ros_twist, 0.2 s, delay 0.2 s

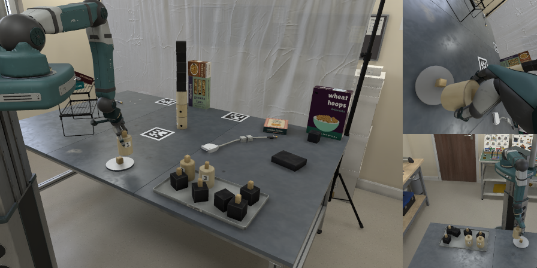R 266 407 146, 27 -11 -96, 6 99 -10, 64, tips 15 5 124, 21 84 125, 4 83 125. Base. Camera 394 -917 730, 17 90 -39, 98 -18 1

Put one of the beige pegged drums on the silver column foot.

twist: {linear: {x: -0.049, y: 0.032, z: -0.046}, angular: {x: 0.02, y: 0.02, z: 0.14}}
gripper: {position: 0.049}
thumb: {thumb_x: 0.000, thumb_y: 0.000, thumb_z: 0.000}
index: {index_x: 0.000, index_y: 0.000, index_z: 0.000}
middle: {middle_x: 0.000, middle_y: 0.000, middle_z: 0.000}
cmd_vel: {linear: {x: 0.000, y: 0.000}, angular: {z: 0.00}}
